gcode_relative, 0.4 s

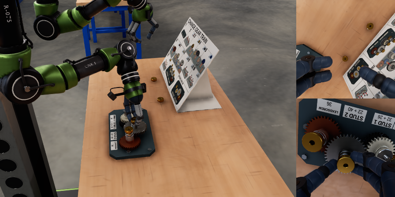R 355 -108 82, 1 0 -100, -33 94 0, 19, tips 0 -20 145, 12 16 146, -12 16 146. L 419 203 252, 0 0 -100, 85 52 0, 38, tips 0 28 130, 12 -27 130, -12 -27 131. Base. Camera 328 -951 698, 8 84 -53, 99 -10 -2

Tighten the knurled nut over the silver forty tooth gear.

T1 G91 G1 X0.0 Y0.0 Z0.0 A-0.2 B-0.1 C-5.5 S3.9
T2 G91 G1 X0.0 Y0.0 Z0.0 A0.0 B0.0 C0.0 S37.3
